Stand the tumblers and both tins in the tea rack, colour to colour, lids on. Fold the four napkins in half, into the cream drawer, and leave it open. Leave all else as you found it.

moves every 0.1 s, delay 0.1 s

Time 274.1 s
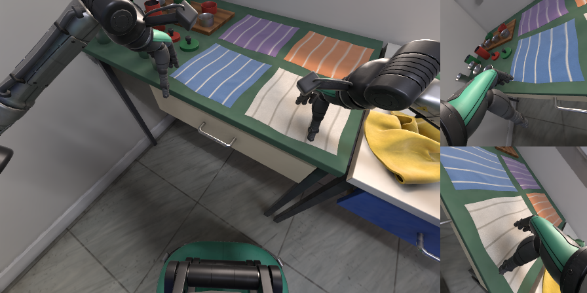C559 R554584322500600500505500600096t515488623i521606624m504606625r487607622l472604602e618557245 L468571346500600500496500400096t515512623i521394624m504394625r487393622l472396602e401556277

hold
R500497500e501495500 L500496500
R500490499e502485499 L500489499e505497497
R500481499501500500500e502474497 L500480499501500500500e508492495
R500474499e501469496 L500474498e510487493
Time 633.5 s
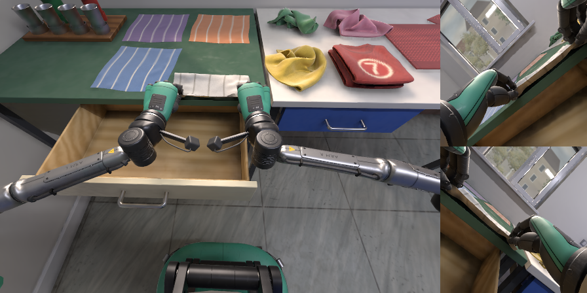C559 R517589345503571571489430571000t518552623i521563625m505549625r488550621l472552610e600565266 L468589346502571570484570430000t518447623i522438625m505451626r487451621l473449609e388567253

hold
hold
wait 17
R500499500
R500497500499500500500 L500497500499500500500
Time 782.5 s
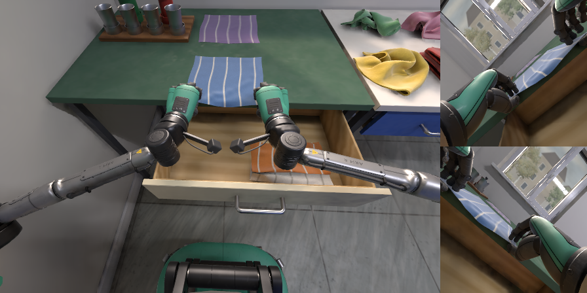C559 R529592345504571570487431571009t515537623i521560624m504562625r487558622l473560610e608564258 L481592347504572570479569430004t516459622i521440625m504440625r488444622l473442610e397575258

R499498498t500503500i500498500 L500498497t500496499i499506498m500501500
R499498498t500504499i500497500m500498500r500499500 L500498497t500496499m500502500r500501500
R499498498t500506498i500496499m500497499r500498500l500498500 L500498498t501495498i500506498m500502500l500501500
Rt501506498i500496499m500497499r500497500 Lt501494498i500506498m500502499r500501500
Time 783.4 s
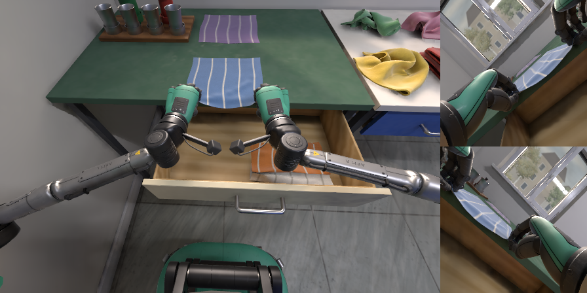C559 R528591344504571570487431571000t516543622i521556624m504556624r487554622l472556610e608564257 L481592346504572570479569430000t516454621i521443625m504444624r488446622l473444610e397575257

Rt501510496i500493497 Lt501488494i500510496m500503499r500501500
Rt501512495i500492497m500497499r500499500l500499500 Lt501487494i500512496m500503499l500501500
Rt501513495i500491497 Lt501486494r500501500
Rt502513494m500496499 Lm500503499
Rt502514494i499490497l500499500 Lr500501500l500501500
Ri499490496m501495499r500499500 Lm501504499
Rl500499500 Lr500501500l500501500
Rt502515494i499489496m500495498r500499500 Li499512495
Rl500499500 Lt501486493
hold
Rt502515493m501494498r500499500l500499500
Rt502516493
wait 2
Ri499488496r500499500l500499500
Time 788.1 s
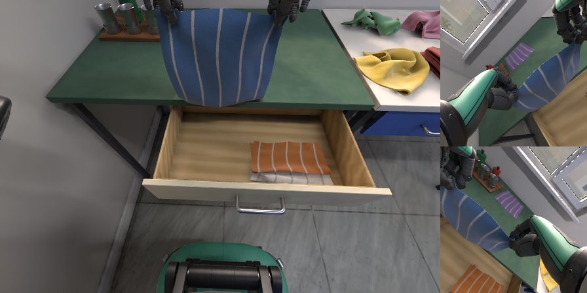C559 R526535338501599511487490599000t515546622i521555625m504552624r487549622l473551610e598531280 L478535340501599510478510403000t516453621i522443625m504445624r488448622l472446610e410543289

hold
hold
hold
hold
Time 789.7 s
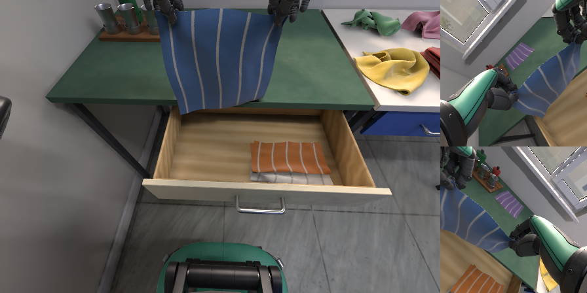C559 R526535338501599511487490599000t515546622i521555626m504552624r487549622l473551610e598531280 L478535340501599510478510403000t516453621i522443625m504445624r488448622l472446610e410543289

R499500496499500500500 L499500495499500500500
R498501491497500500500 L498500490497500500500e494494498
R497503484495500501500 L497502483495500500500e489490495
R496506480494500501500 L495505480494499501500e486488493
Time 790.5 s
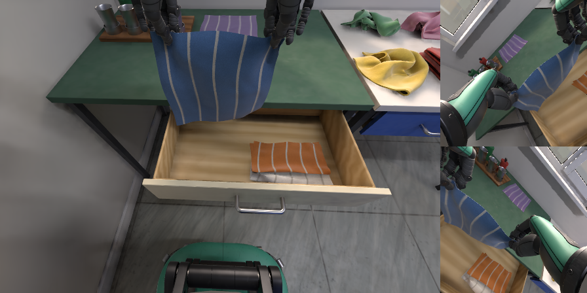C559 R524542327500600499487501599000t515546622i521555626m504552624r487549622l473551610e598534279 L476541330500600499478499402000t516452621i522443625m504445624r488448622l472446610e402538284

R500526496496500500500 L499526496496500500500
R501527498496500500500 L499527497497500500500
R500526498497500500500 L500527498497500500500
R500526497497500500500 L500527497497500500500
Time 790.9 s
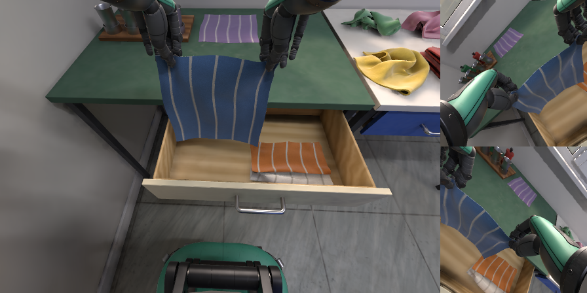C559 R524553326500600494487506599000t515546622i521555626m504552624r487549622l473551610e600539277 L476551328500600494478494403000t516452621i522443625m504445624r488448622l472446610e399542282

R500524498497500500500 L500525496497500500500
R500523499497500500500 L500522496497500500500
R500517499 L500517498
R500511499499500500500 L500512500
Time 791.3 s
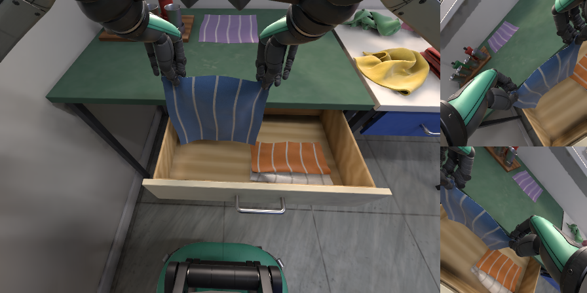C559 R523561325500600490487510599000t515546622i521555626m504552624r487549622l473551610e600542276 L476560327500600490478490403000t516452621i522443625m504445624r488448622l472446610e398545280

R499505500 L500506500499500500500
L500502500
hold
hold
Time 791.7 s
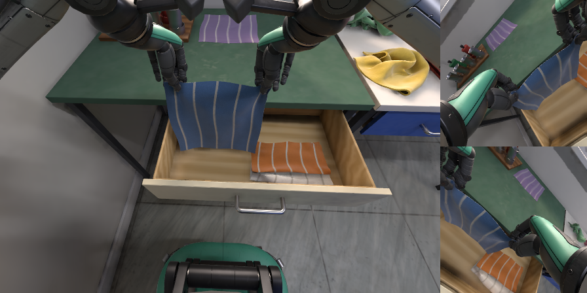C559 R523563325500599490487510599000t515546622i521555626m504552624r487549622l473551610e601544276 L476562327500599489478489403000t516452621i522443625m504445624r488448622l472446610e398546279

hold
hold
hold
R500499499
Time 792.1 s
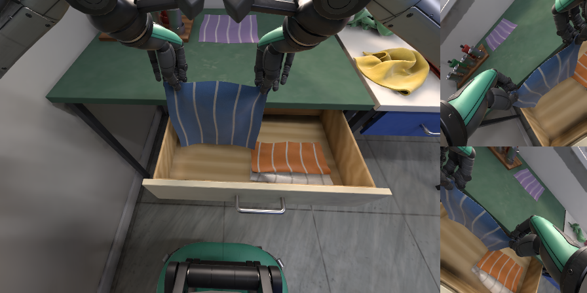C559 R523563325500599490487510599000t515546622i521555626m504552624r487549622l473551610e601544276 L476562327500599489478489403000t516452621i522443625m504445624r488448622l472446610e398546279

hold
hold
hold
hold
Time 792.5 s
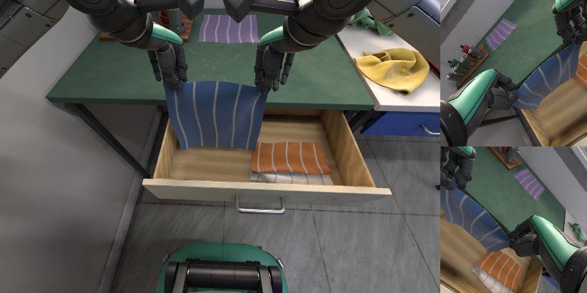C559 R523563325500599490487510599000t515546622i521555626m504552624r487549622l473551610e601544276 L476562327500599489478489403000t516452621i522443625m504445624r488448622l472446610e398546279

hold
hold
hold
hold
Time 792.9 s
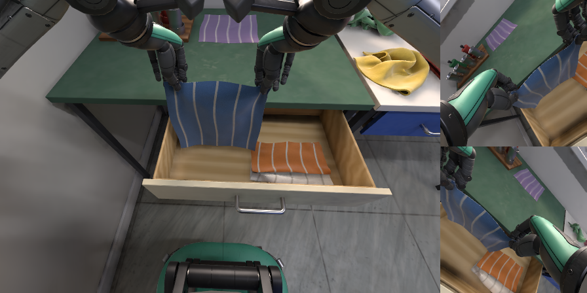C559 R523563325500599490487510599000t515546622i521555626m504552624r487549622l473551610e601544276 L476562327500599489478489403000t516452621i522443625m504445624r488448622l472446610e398546279

hold
hold
hold
hold
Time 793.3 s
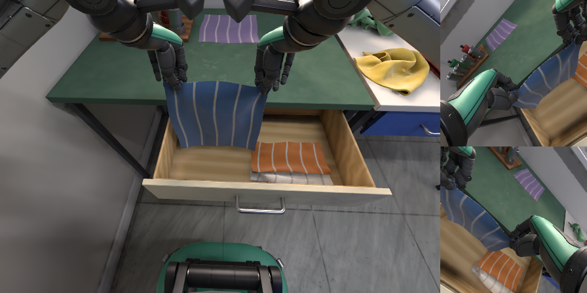C559 R523563325500599490487510599000t515546622i521555626m504552624r487549622l473551610e601544276 L476562327500599489478489403000t516452621i522443625m504445624r488448622l472446610e398546279

hold
hold
R500500502 L500501501
R500502504 L500502503
R500503505 L500503506
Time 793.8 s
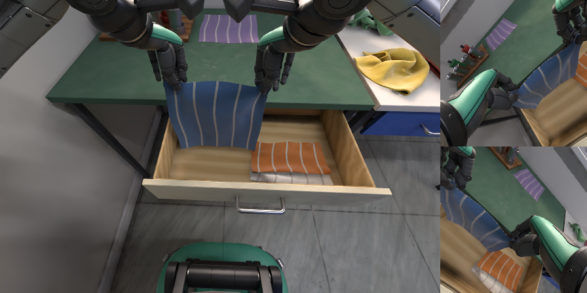C559 R523563325500599490487510599000t515546622i521555626m504552624r487549622l473551610e601544276 L476562327500599489478489403000t516452621i522443625m504445624r488448622l472446610e398546279

R500504506 L500503507
R500503507 L500503507
R500503507 L500503506
R500503505e501498500 L500503505
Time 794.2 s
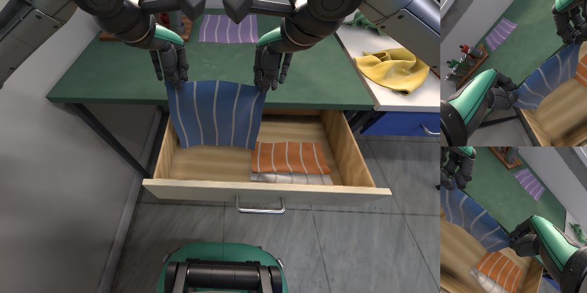C559 R523565328500599490487510599000t515546622i521555626m504552624r487549622l473551610e600544276 L476564330500599489478489403000t516452621i522443625m504445624r488448622l472446610e399547280

R501503504 L500502505
hold
hold
hold
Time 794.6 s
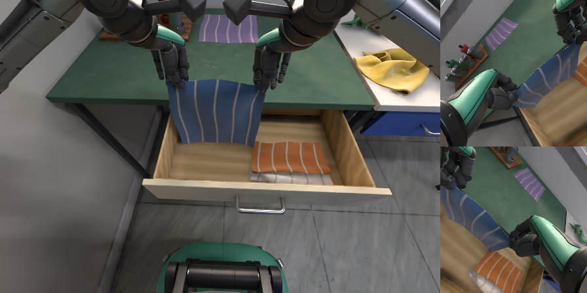C559 R523566330500599490487510599000t515546622i521555626m504552624r487549622l473551610e600544276 L476565332500599489478489403000t516452621i522443625m504445624r488448622l472446610e399547280

hold
hold
hold
hold
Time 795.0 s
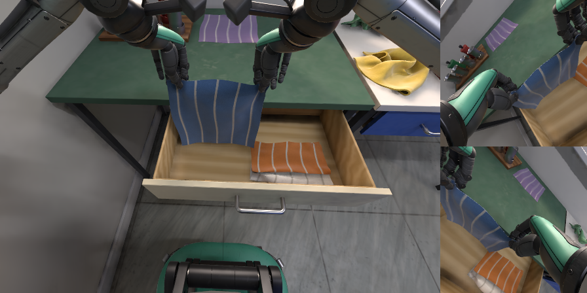C559 R523566330500599490487510599000t515546622i521555626m504552624r487549622l473551610e600544276 L476565332500599489478489403000t516452621i522443625m504445624r488448622l472446610e399547280

hold
R499505492498500500500 L499506492499500500500
R498511484497500500500 L499512484497500500500
R499517479496500500500 L498519478496500501500
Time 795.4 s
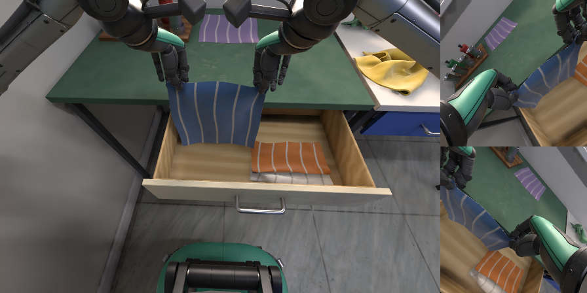C559 R523567328500599488487512598000t515546622i521555626m504552624r487549622l473551610e600544276 L476566330500599488478489403000t516452621i522443625m504445624r488448622l472446610e398547279

R500519478496500501500 L498522477496500501500
R500522479495500501500 L499524478496500500500e491505489
R499523480495500500500 L499523479495500500500e492504490
R500524480496500500500 L500523480495500500500
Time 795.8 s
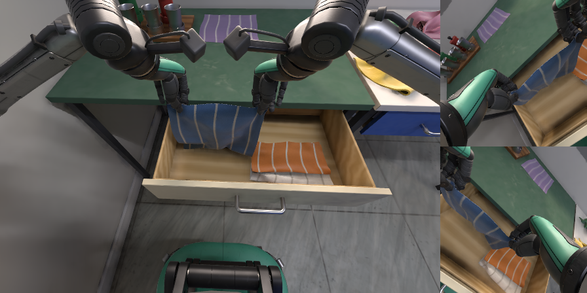C559 R523575319499598483487517598000t515546622i521555626m504552624r487549622l473551610e603548273 L475575321499599483478483404000t516452621i522443625m504445624r488448622l472446610e395550275

R500524478496500500500 L500523481495500500500
R501524478496500500500 L500524480496500500500
R499524478495500500500 L499524480496500500500
R499525479495500500500 L499524479496500500500
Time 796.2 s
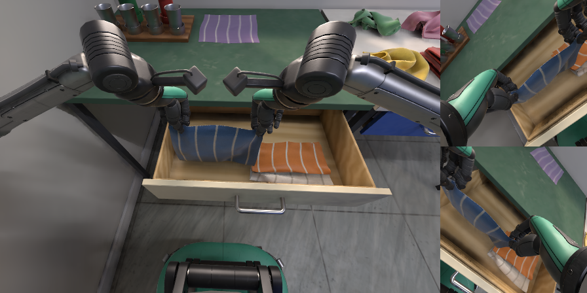C559 R523585310499597477487523597000t515546622i521555626m504552624r487549622l473551610e605552269 L475585313499597477478477405000t516452621i522443625m504445624r488448622l472446610e393553271

R498524481496500500500 L499524480495500501500
R499522483496500500500 L499521481496500501500
R500519485496500500500 L499518483496500500500
R500514488 L499513487
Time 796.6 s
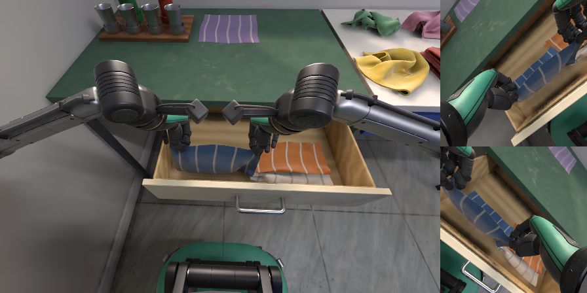C559 R522594303499596471487528595000t515546622i521555626m504552624r487549622l473551610e606556266 L475594304498596471478472407000t516452621i522443625m504445624r488448622l472446610e391556267

R500509492e502499497 L499509492498500500500
R500504496499500500500
L500502499
hold
